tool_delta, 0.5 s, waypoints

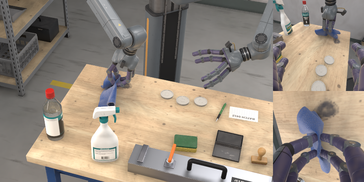R -58 1255 1553, -28 96 9, 91 29 -30, 1, tips 22 -7 176, 22 13 175, -22 10 176, -22 -11 175. L 304 1154 1510, -93 36 -10, -11 0 99, 151, tips 22 88 176, 22 -88 176, -22 -88 176, -22 88 176. Camera 2252, 1 65 76, 100 -2 0

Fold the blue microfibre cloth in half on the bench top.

R500535488504500500499t500523487i500467482m500466480r500533481 L500500500t500500500i500501500m500500500r500499500
